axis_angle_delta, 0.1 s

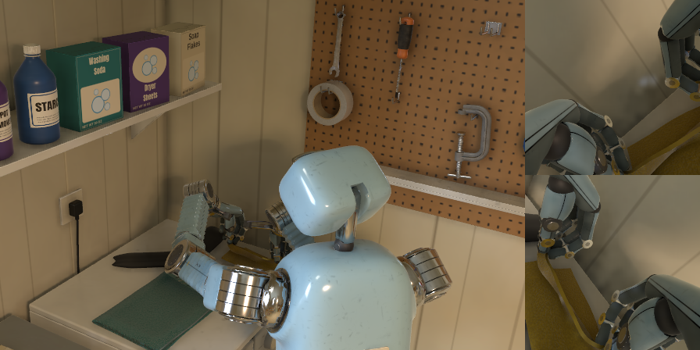R 611 -59 905, -11 5 -99, 91 -40 -13, 0, tips 15 76 127, 26 92 127, 6 93 128, -11 90 122, -28 93 106. L 729 46 908, -6 6 -100, -66 75 9, 0, tips 15 -82 125, 25 -92 127, 7 -96 128, -11 -90 122, -28 -93 106. Camera -929 479 1836, 88 -27 -39, -28 -96 5

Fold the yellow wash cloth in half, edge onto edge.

right position: -1.0 0.7 1.5; rotation: -0.23 0.24 -0.94 1.6; gripper: 0.1; thumb: 0.2 1.2 -0.4; index: -0.2 -0.7 -0.2; middle: 0.0 -0.5 -0.2; ring: 0.0 0.1 0.0; little: 0.0 0.1 0.0
left position: -0.6 0.9 1.8; rotation: -0.23 -0.21 0.95 1.6; thumb: 0.2 -1.0 -0.4; index: -0.2 0.8 -0.2; middle: -0.1 0.5 -0.2; ring: 0.0 -0.1 0.0; little: 0.0 0.0 0.0
